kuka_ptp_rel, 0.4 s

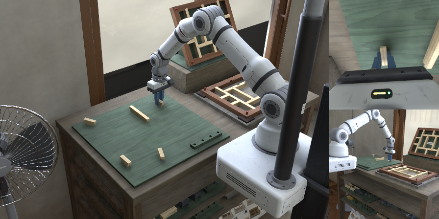R joints -3 54 82 0 41 -1, 735 28 29, 0 0 -100, -6 100 0, 15. Torso joints 588. Camera -490 996 996, 65 -53 -54, -63 -78 1

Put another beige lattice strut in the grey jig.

PTP_REL {A1 0.18, A2 -2.45, A3 0.55, A4 0.01, A5 1.89, A6 -0.19}
GRIP(0.2)
